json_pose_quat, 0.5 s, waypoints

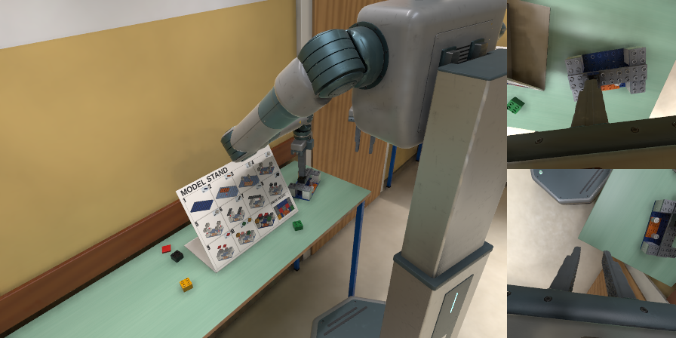R 362 -201 208, 0 0 -100, 83 56 0, 39. L 503 -6 101, 0 0 -100, 56 -83 0, 0. Base. Camera -449 701 853, 76 -39 -52, -49 -87 -8
{"right": {"position": [0.362, -0.201, 0.208], "rotation": [0.000, 0.469, 0.883, 0.000], "gripper": 0.039}, "left": {"position": [0.503, -0.006, 0.101], "rotation": [0.002, -0.956, -0.293, -0.001], "gripper": 0.000}, "base": [0.000, 0.000, 0.000]}

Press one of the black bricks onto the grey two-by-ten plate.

{"left": {"position": [0.503, -0.006, 0.089]}}
